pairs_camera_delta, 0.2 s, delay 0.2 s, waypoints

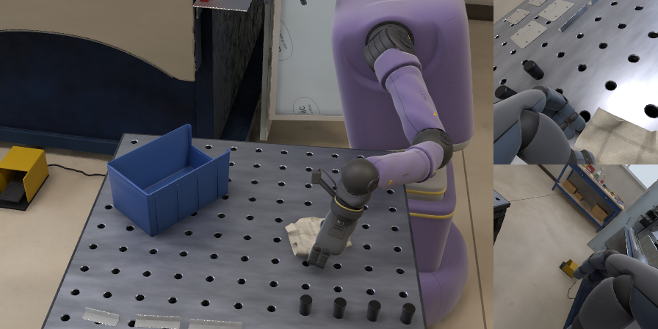R 109 -462 1882, -2 80 61, -98 -12 13, 83, tips 17 -11 104, 26 92 107, 7 92 107. L 155 176 1408, -7 44 89, 36 -82 44, 26, tips 17 -19 106, 26 -61 107, 7 -61 107. Camera 1815, 2 -80 -60

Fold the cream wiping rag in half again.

R: position x=+0 y=+0 z=+0 rotation rx=+0.0 ry=+0.0 rz=+0.0 | L: position x=+6 y=-26 z=-24 grip=+1 thumb thumb_x=+0 thumb_y=+0 thumb_z=+0 index index_x=+0 index_y=+0 index_z=+0 middle middle_x=+0 middle_y=+0 middle_z=+0
